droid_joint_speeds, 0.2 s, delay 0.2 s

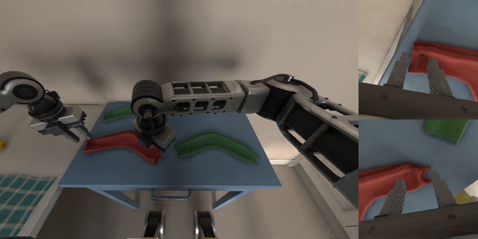R joints 79 4 -87 104 -103 92 -45, 319 75 192, 3 5 -100, -58 -81 -6, 41. L joints 63 81 -68 117 86 -85 54, 361 349 191, 2 -6 -100, 31 -95 6, 31. Torso joints 365. Base. Head 0 48. Camera 118 1 556, 67 0 -74, 1 -100 0

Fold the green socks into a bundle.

[0.10, -0.06, 0.06, -0.80, 0.08, -0.07, -0.84, 0.63, 0.37, -0.55, -0.20, -0.76, -0.06, -0.16, -0.11, 0.72, -0.002, 0.000, 0.000, 0.00, 0.00, 0.00]
